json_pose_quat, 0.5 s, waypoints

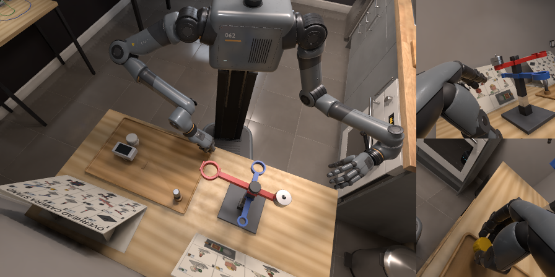R 351 -140 62, 0 0 -100, 29 96 0, 21, tips 17 28 123, 25 65 124, 6 66 125, -13 41 58. L 494 353 209, 15 -73 -67, -68 41 -61, 96, tips 17 13 122, 29 -106 123, 6 -107 125, -18 -107 121. Base. Camera 842 -93 976, -51 -3 -86, -8 100 1
{"right": {"position": [0.351, -0.140, 0.062], "rotation": [0.002, -0.148, -0.989, 0.000], "gripper": 0.021, "thumb": [0.017, 0.028, 0.123], "index": [0.025, 0.065, 0.124], "middle": [0.006, 0.066, 0.125], "ring": [-0.013, 0.041, 0.058]}, "left": {"position": [0.494, 0.353, 0.209], "rotation": [0.086, 0.365, -0.836, 0.399], "gripper": 0.096, "thumb": [0.017, 0.013, 0.122], "index": [0.029, -0.106, 0.123], "middle": [0.006, -0.107, 0.125], "ring": [-0.018, -0.107, 0.121]}, "base": [0.000, 0.000, 0.000]}

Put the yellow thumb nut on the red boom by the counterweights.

{"right": {"position": [0.387, -0.105, 0.119], "rotation": [-0.002, -0.145, -0.989, -0.002], "gripper": 0.006, "thumb": [0.020, 0.047, 0.117], "index": [0.024, 0.056, 0.122], "middle": [0.006, 0.056, 0.121], "ring": [-0.013, 0.043, 0.057]}, "left": {"position": [0.495, 0.354, 0.208]}, "base": [0.001, 0.000, -0.001]}
